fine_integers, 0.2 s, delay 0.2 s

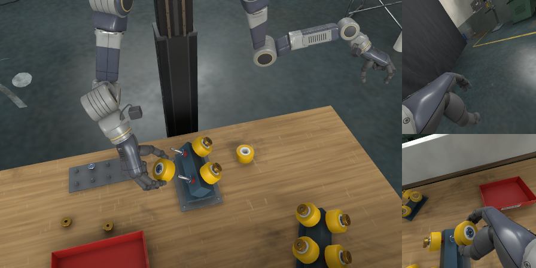R 523 -168 166, -2 70 -71, 85 -36 -38, 52, tips 15 12 124, 24 79 125, 6 79 125, -10 43 56, -22 42 51. L 266 698 80, 19 16 -97, -49 -84 -23, 62, tips 15 -8 124, 24 -85 125, 6 -85 125, -10 -40 67, -21 -39 59. Base. Camera 1009 -188 870, -63 16 -76, 26 97 0
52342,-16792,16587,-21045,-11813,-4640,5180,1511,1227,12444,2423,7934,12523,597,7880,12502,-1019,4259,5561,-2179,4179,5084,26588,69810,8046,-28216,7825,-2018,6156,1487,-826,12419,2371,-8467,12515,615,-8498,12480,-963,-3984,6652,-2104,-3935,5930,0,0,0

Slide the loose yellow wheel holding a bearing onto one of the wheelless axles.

52411,-15751,14782,-21144,-11488,-4656,3712,1697,4236,11835,2226,6386,12250,605,6426,12112,-1059,4209,5615,-2104,4096,5142,26588,69833,8032,-28221,7825,-2023,6196,1493,-876,12417,2367,-8406,12515,613,-8515,12483,-966,-4028,6610,-2088,-3935,5933,2,-5,0
